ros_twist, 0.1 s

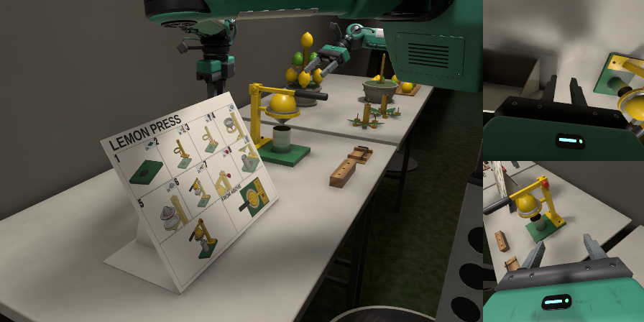R 587 -211 230, 19 82 -54, 98 -22 1, 80. L 498 327 220, 0 0 -100, 30 -95 0, 28. Base. Camera -310 1004 500, 67 -63 -39, -69 -73 0

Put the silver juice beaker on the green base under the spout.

finished: true
